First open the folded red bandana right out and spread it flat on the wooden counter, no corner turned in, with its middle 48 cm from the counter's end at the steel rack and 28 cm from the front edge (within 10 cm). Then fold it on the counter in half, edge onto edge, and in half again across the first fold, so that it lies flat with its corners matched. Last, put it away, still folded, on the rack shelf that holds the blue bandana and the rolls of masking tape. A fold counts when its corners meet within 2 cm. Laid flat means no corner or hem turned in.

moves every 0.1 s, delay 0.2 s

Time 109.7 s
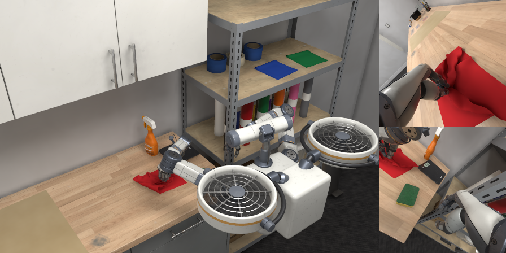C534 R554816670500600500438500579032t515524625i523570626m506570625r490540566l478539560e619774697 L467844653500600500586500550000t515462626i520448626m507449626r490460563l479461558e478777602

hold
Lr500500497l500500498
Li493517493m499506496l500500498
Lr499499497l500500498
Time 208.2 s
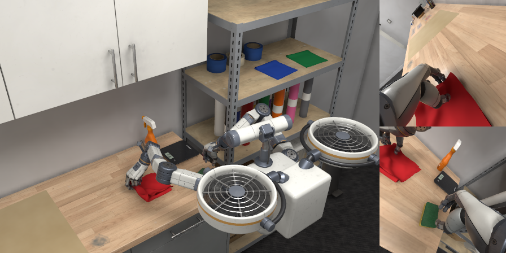C534 R525821658500600500435500576027t515526624i524568625m506568625r490541566l479539560e587769689 L429847642500600500582500558035t515478624i524430625m506428625r490459563l479461557e474785593

L484498488r500500502
L484495488l500500501
L486491489
L489481491
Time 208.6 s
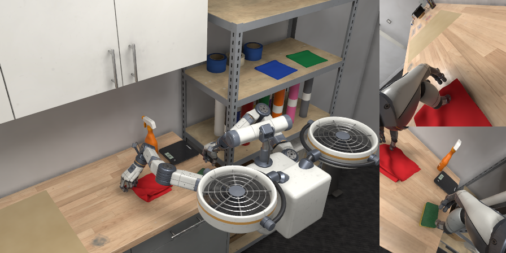C534 R525821658500600500435500576027t515526624i524568625m506568625r490541566l479539560e587769689 L422846637500600500582500558036t515479624i523428626m506428625r490459565l478461559e473786591

L494472494
L506468494
L520469492e502485483
L534478492500498500500e503486479
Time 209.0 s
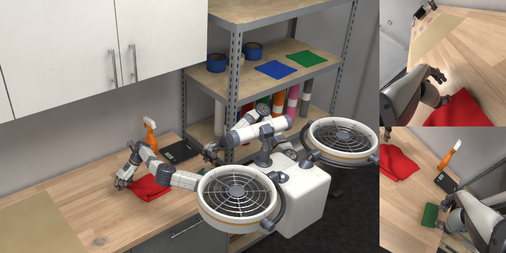C534 R525821658500600500435500576027t515526624i524568625m506568625r490541566l479539560e587769689 L419836634500600500582500558036t515479624i523428626m506428625r490459566l478461559e473783587

L544487493500496500500
L539494495499496500500
L530498498499497500500
L516501499
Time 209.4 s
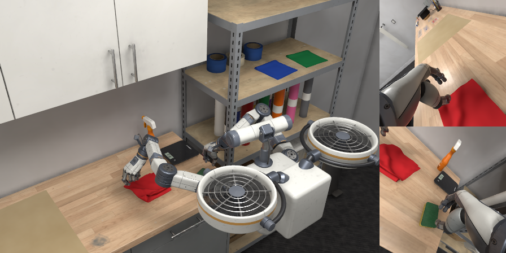C534 R525821658500600500435500576027t515526624i524568625m506568625r490541566l479539560e587769689 L434828631499600501580500561036t515479624i523428626m506428625r490459566l478461559e474778580

L506501500
hold
hold
L502503508500500499500i500501500m500501500
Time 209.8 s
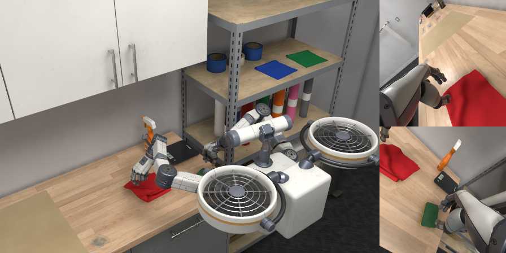C534 R525821658500600500435500576027t515526624i524568625m506568625r490541566l479539560e587769689 L440828631499600500578501562036t515479624i523428626m506428625r490459566l478461559e474778579

L503507517t500494499i500504499m500503499l501500500
L505511526500499500500t500497500i500503500m500503500
L507513533t500494499i500504499m500503499
L507514536t500501500i500499500m500499500
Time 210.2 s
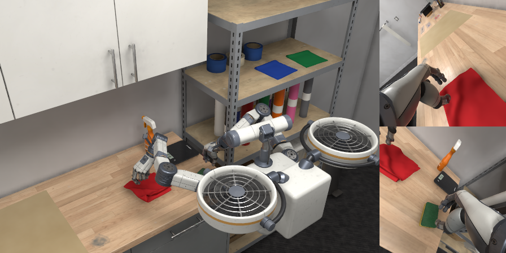C534 R525821658500600500435500576027t515526624i524568625m506568625r490541566l479539560e587769689 L441830637500600500578500563030t515475624i523431625m506430625r490459566l479461559e474779586

L507515536500499500500t500495499i500502499m500502499r500500499
L507517536t500502501i500499501m500500501r500501500
L507519533t500501501e511507534
L505522525
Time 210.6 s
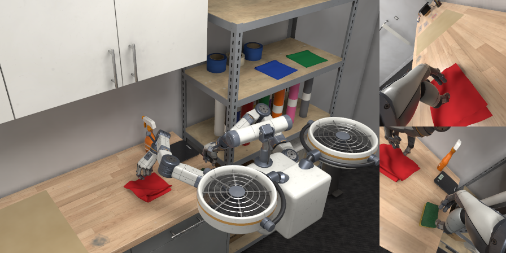C534 R525821658500600500435500576027t515526624i524568625m506568625r490541566l479539560e587769689 L444837653500600500577500564026t515473624i523432625m506431625r490459565l479461559e477781603

L503524518
L501520511
L501514506
hold
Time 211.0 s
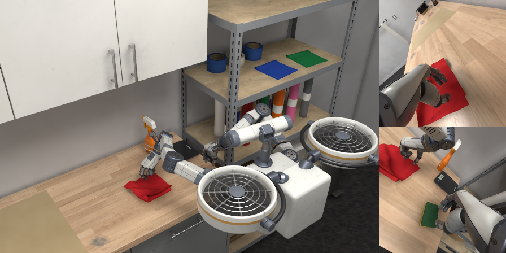C534 R525821658500600500435500576027t515526624i524568625m506568625r490541566l479539560e587769689 L446847661500600500577500563029t515475625i523431626m506431626r490460566l479461559e480786612

L500501501
L500500500
hold
Lt500501500i500499500
L500501500
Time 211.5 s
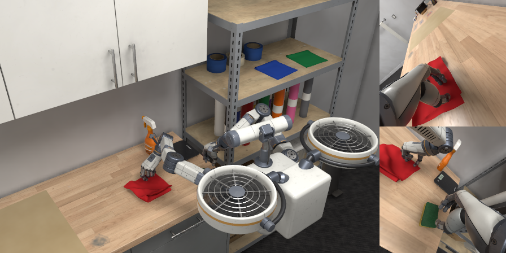C534 R525821658500600500435500576027t515526624i524568625m506568625r490541566l479539560e587769689 L446848662500600500577500563029t515475625i523431626m506431626r490460566l479461559e481787613

L500502500
L500503500
hold
L500502500
L500502500
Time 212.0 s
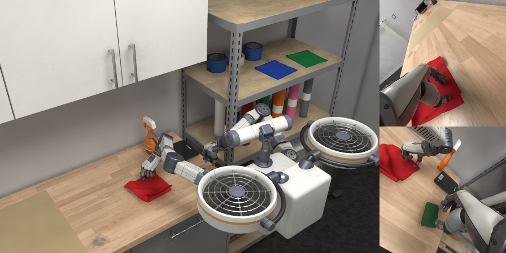C534 R525821658500600500435500576027t515526624i524568625m506568625r490541566l479539560e587769689 L446849662500600500577500563031t515476625i523430626m506431626r490460566l479461559e480787613

L500502500
hold
Li500500499
hold
Lt500494500i500506500m500506500
Li500504500
L500502500t500494500i500504500
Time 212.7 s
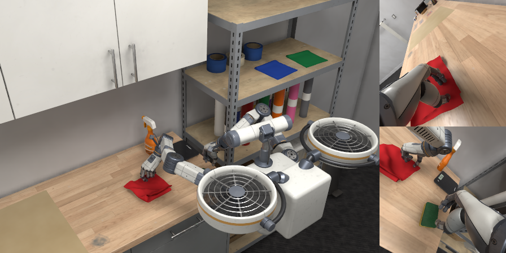C534 R525821658500600500435500576027t515526624i524568625m506568625r490541566l479539560e587769689 L446850662499600500577500563031t515476625i523431625m506431625r490460566l479461559e480788613

Lt500494500i500505500m500506500
L500503500t500494499m500506499
Lt500493499i500505500m500506499
L500503500t500493500i500506500m500506500
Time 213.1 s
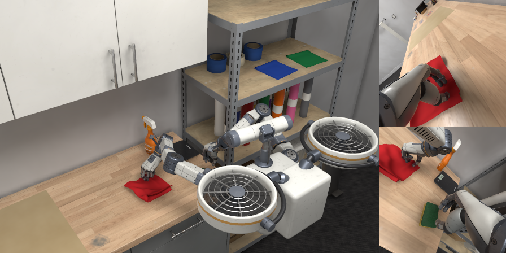C534 R525821658500600500435500576027t515526624i524568625m506568625r490541566l479539560e587769689 L446849662499600500577500563019t515471625i524436626m506438626r490460566l479461559e480788613

Lt501495500i500506500m500505500
Lt501494500i500506500m500505500
Lt501492499i500507499m500506499
L500502500i500507499m500506499
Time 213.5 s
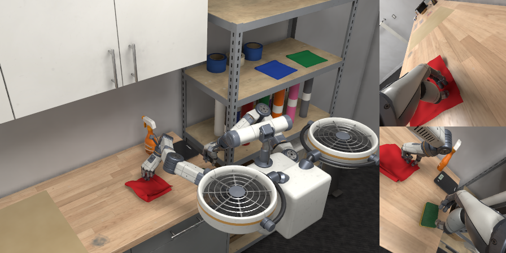C534 R525821658500600500435500576027t515526624i524568625m506568625r490541566l479539560e587769689 L446849662499600500577500564009t514466625i524442626m506444626r490460566l479461559e480788613

Lt500492499i500506499m500506499
Lt500495500i500505500m500506500
Lt500498499i499505499
L500503500t500494498i499502499m499503498
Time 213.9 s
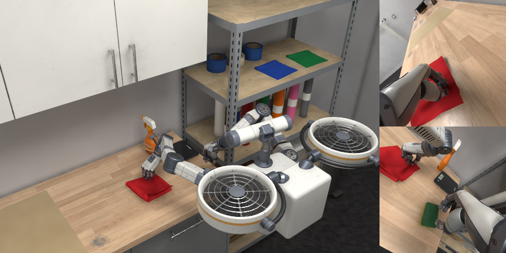C534 R525821658500600500435500576027t515526624i524568625m506568625r490541566l479539560e587769689 L446849662499600500577500563000t515461625i524448626m507448626r490460566l479461559e480788613

Lt501486495i498506498m499506496r500499499l500500499
Lt501479493i497508497m499509495r500500497l500500497
Lt502478492i497510496m499510495
Lr500500497
